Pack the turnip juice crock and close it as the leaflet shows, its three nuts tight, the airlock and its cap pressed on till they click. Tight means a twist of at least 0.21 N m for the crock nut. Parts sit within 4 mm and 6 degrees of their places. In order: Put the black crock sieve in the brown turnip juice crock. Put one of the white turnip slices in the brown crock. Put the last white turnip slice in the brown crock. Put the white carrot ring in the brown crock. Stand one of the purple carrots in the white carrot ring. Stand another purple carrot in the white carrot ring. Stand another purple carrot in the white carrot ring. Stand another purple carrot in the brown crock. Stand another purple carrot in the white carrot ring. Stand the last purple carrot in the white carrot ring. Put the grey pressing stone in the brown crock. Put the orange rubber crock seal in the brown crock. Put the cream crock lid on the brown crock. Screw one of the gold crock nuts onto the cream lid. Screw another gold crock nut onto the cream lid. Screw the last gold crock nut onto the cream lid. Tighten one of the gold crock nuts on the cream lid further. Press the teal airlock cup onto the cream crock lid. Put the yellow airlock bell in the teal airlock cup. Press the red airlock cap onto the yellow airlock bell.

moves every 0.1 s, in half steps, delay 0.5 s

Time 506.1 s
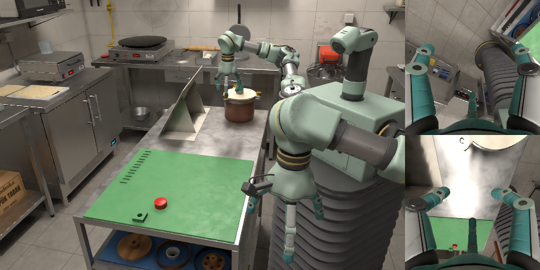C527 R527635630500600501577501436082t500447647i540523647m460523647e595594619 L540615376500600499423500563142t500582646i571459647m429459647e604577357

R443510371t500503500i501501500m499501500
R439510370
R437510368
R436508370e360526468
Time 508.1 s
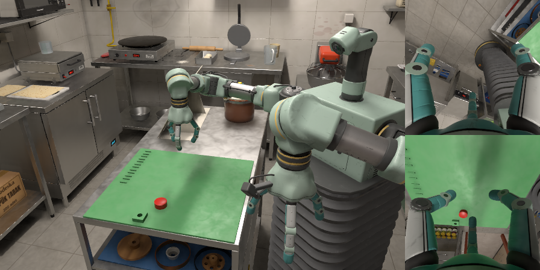C527 R476646522500600500577500436070t500457647i537521646m463521646e508610583 L540615376500600499423500563142t500582646i571459647m429459647e605577357

R459576405
R468586425
R483580455
R492562478
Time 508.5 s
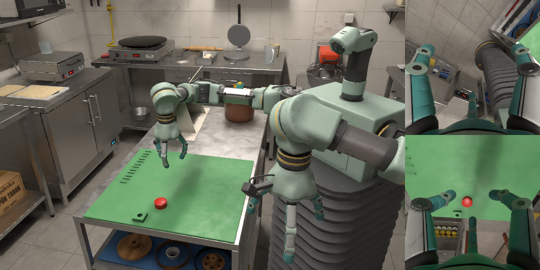C527 R465652501500600500577500436070t500457647i537521646m463521646e497611564 L540615376500600499423500563142t500582646i571459647m429459647e605577357

R499534494
R502514501
R503502503500500500500
hold
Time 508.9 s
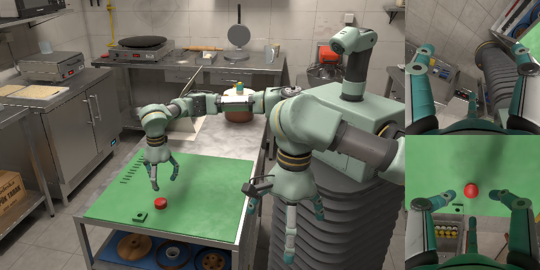C527 R458664485500600500577500436070t500457647i537521646m463521646e492617547 L540615376500600500423500563142t500582646i571459647m429459647e605577357

hold
hold
hold
hold
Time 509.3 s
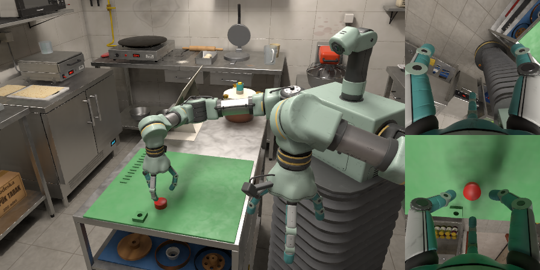C527 R458671483500600500577500436070t500457647i537521646m463521646e492622544 L540615376500600500423500563142t500582646i571459647m429459647e605577357

R502496501
R500496503
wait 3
R503518500
R503538500
R503558500
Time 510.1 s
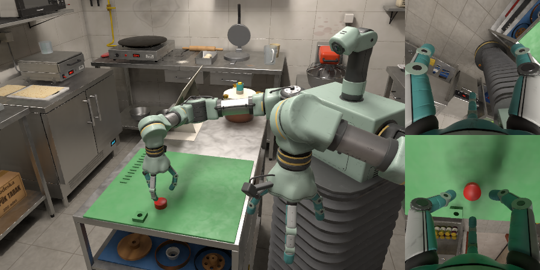C527 R458671483500600500577500436070t500457647i537521646m463521646e492622544 L540615376500600500423500563142t500582646i571459647m429459647e605577357

R502564501
R503556503
R503544503
hold
R503510500
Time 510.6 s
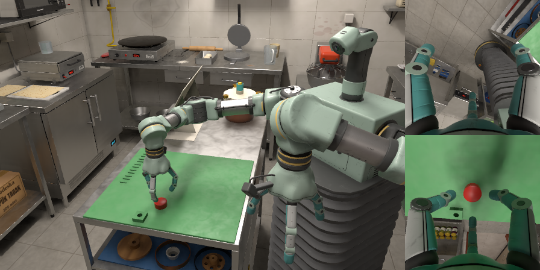C527 R458673483500600500577500436070t500457647i537521646m463521646e492623545 L540615376500600500423500563142t500582646i571459647m429459647e605577357

hold
Rt500504500i496498500m503498500
Rt500512500i490494500m510494500
Rt500512500i490494500
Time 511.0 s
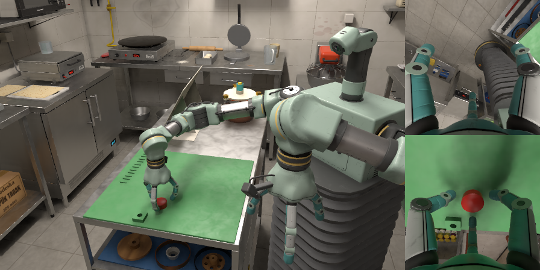C527 R458683484500600500577500436070t500457647i537521646m463521646e493629545 L540615376500600500423500563142t500582646i571459647m429459647e605577357

Rt500513500i490494500m510494500
Rt500506500i490494500m510494500
Rt500506500i496498500m504498500
R502498501t500505498i495497498m505497498
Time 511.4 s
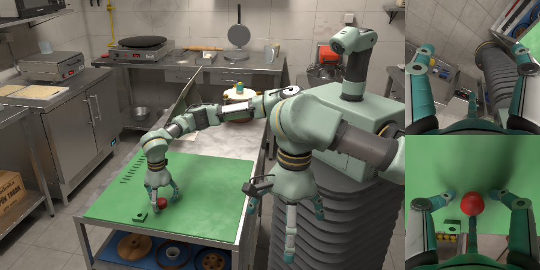C527 R458685484500600500577500436068t500458647i537521646m464521646e494630544 L540615376500600500423500563142t500582646i571459647m429459647e605577357

Rt500515494i483491492m516491492
Rt500522489i473484485m526485485
Rt500524489i471483483m528484484
Rm528484484
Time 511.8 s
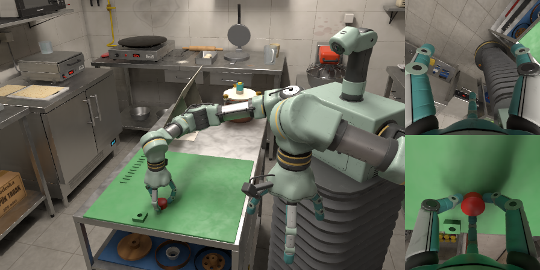C527 R458685484500600500577500436042t500472647i526515647m474515647e494630544 L540615376500600500423500563142t500582646i571459647m429459647e605577357

hold
hold
R504472501
R505444504
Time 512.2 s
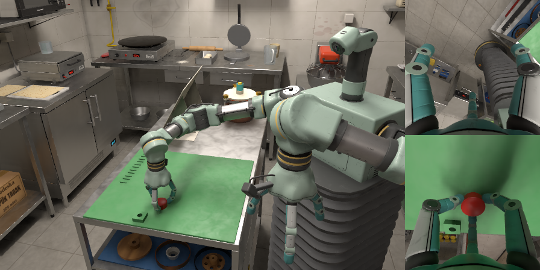C527 R457685484500600500577500436039t500474646i524515646m476514646e494630544 L540615376500600500423500563142t500582646i571459647m429459647e605577357

R509408515
R513386531
R528380554
R540384574
R552400594
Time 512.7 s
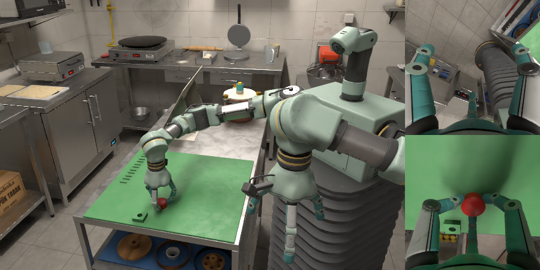C527 R458684484500600500577500436039t500475646i524515646m476514646e494630544 L540615376500600500423500563142t500582646i571459647m429459647e605577357

R556414608
R558430615
R558442618
R560450619
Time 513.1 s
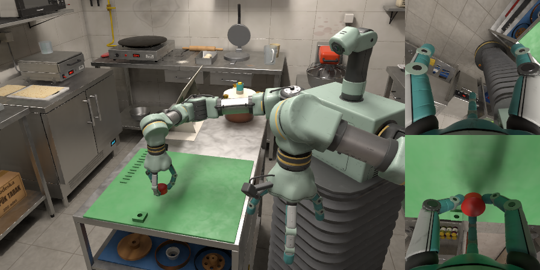C527 R459668487500600500577500436038t500475646i524515646m476514646e493620549 L540615376500600500423500563142t500582646i571459647m429459647e605577357

R563456622
R565462623i473482483
R566472627
R566478627
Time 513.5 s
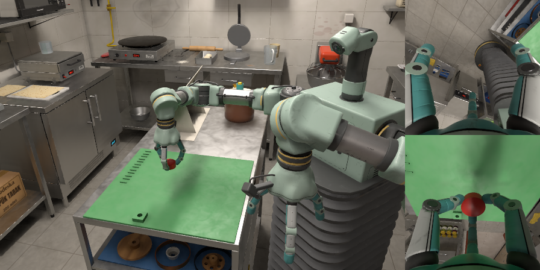C527 R467653504499600500577500436038t500475646i524515646m476514646e498612566 L540615376500600500423500563142t500582646i571459647m429459647e605577357

R568480628
R566482627
R566484624
R567488623
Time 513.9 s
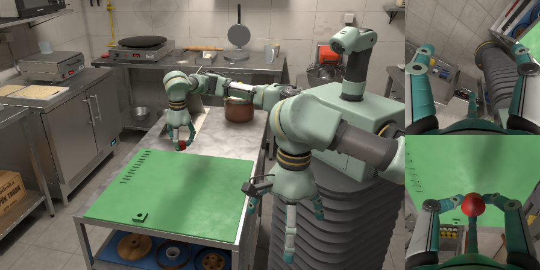C527 R476646524500600500577500436038t500474646i524514646m476514646e508608584 L540615376500600500423500563142t500582646i571459647m429459647e605577357

R567490623
R568490626
R568490626e627488550
R566490627e629476541
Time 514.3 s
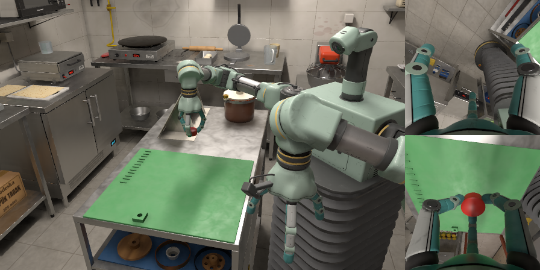C527 R487643546500600500577500436038t500474646i524514646m476514646e524607601 L540615376500600500423500563142t500582646i571459647m429459647e605577357

R564488627e624476532
R562486629
R562486629
R564488630
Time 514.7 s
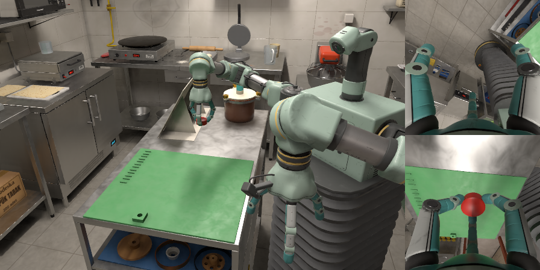C527 R497642566500600500577500436038t500474646i524514646m476514646e544608613 L540615376500600500423500563142t500582646i571459647m429459647e605577357

R567490630
R568488628e591474497
R566486627e580476494
R566488627e566478492
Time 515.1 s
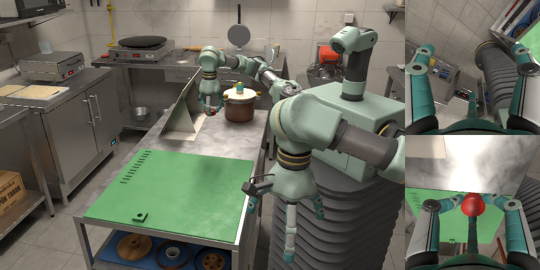C527 R507640588500600500577500436038t500474646i524514646m476514646e565605619 L540615376500600500423500563142t500582646i571459647m429459647e605577357

R565490626
R564490627
R562486629
R562484629
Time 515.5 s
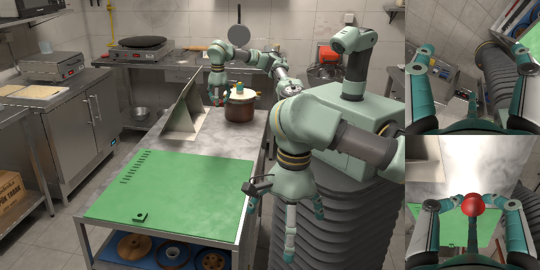C527 R517639609500600500577500436038t500474646i524514646m476514646e583600620 L540615376500600500423500563142t500582646i571459647m429459647e604577357

R564484627e505474494
R566486627e495480496
R568488626
R566488621
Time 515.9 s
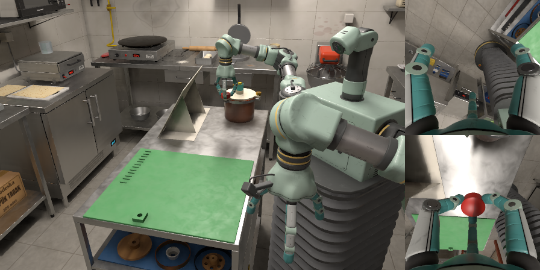C527 R526638630500600499577500436038t500474646i524514646m476514646e594596619 L540615376500600500423500563142t500582646i571459647m429459647e604577357

R560488609
R548488586
R535490562
R520492535
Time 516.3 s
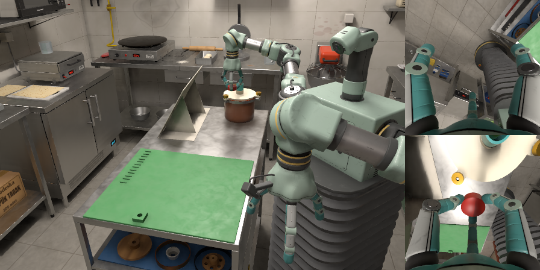C527 R536636652500600499577500436038t500474646i524514646m476514646e596591618 L540615376500600500423500563142t500582646i571459647m429459647e604577357

hold
hold
hold
hold
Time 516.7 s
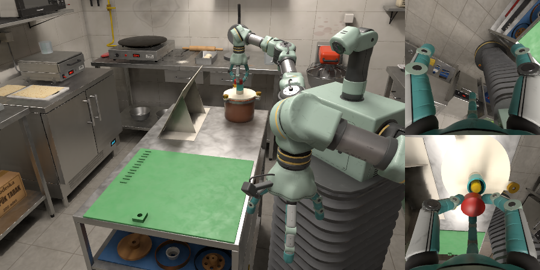C527 R545634671500600499577500436038t500474646i524514646m476514646e590588618 L540615377500600499423500563142t500582646i571459647m429459647e604577357

R503500500
R502504501499500502500
R503510503
R503512503497500503500
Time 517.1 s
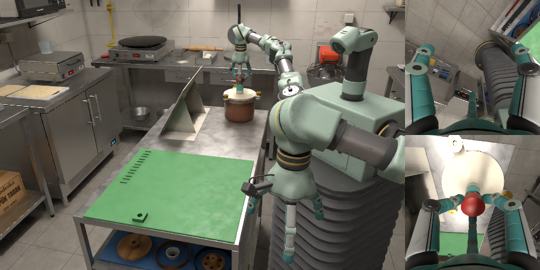C527 R548634675500600500577500436038t500474646i524514646m476514646e586587618 L540615376500600500423500563142t500582646i571459647m429459647e604577357

R503512503
R502512501
R503512500
R503514500
R503512500
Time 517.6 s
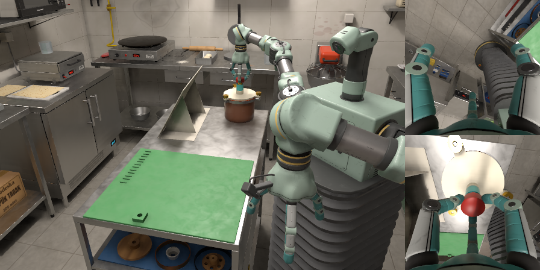C527 R548634675500600500577500436038t500474646i524514646m476514646e586588618 L540615376500600500423500563142t500582646i571459647m429459647e604577357

R503512500i474482484
R503514500
R504514501
R504516501
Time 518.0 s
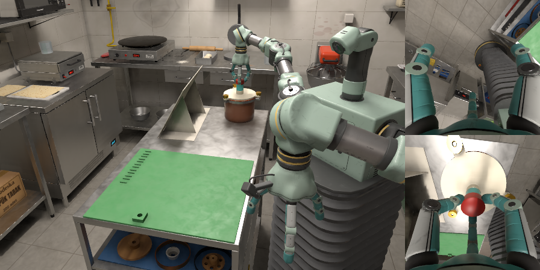C527 R547637676499600499577500436038t500474646i524514646m476514646e586589619 L540615376500600499423500563142t500582646i571459647m429459647e604577357

hold
R503514503
hold
Rt500523489i473484485
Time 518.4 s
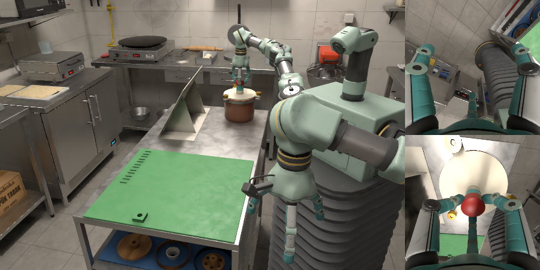C527 R548639676499600499577500436038t500474646i524514646m476514646e587591619 L540615376500600500423500563142t500582646i571459647m429459647e604577357

R502500504
hold
hold
hold
hold
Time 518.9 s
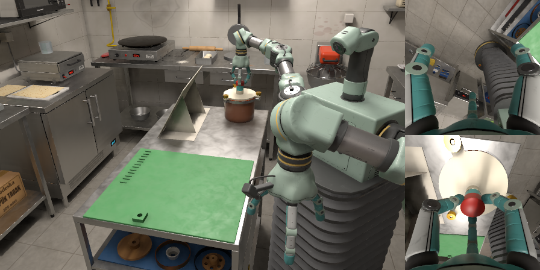C527 R548639676498600499577501436038t500474646i523514645m476514645e587591619 L540615376500600500423500563142t500582646i571459647m429459647e604577357

hold
R502498501
hold
hold
hold
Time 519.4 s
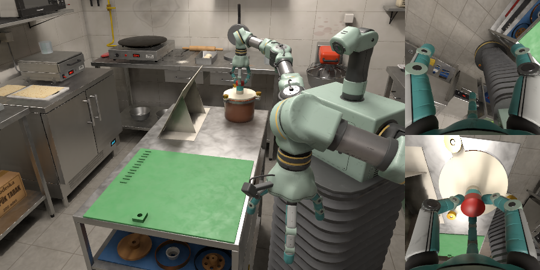C527 R548639676499600499577500436038t500474646i523514645m476514646e587591619 L540615376500600500423500563142t500582646i571459647m429459647e604577357

Rt500516493i480487490m520488490
Rt500505498i494496498m506496498
R504498501t500499500i501500500m499500500
Rt500498500i502501500m499501500
R504498501t500497500i502501500m498501500
Rt500495500i503502500m497502500
Rt500489500i509504500m491505500
Rm491505500
Rt500493500m495503500
Ri503501500
Ri502500501
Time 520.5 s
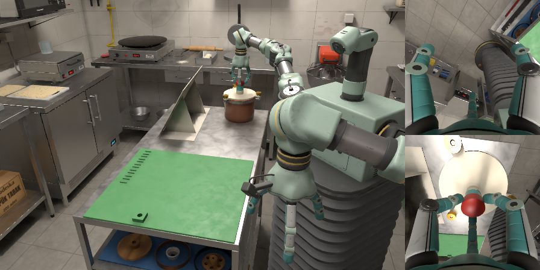C527 R548639676499600499577500436045t500471646i526516646m472516646e587591619 L540615376500600499423500563142t500582646i571459647m429459647e604577357

Ri501500501
R501492498
R501470498
R501444493
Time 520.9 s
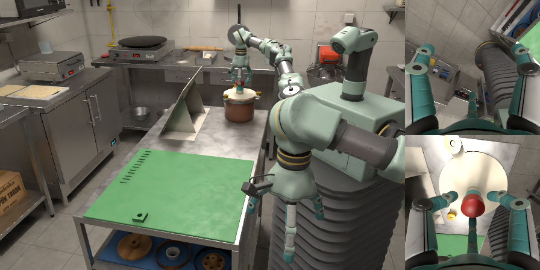C527 R548639676499600499577500436064t500460646i534520646m465521646e587591619 L540615376500600499423500563142t500582646i571459647m429459647e604577357

R495422475
R485416449t500494501i505503500m496502501
R475426417t500486501i512507500m488506501
R468440391t500479500i518511500m482510500e554466485
R467454377t500478500i519511500m481511500e555478486
R467462380m487508499e544492490
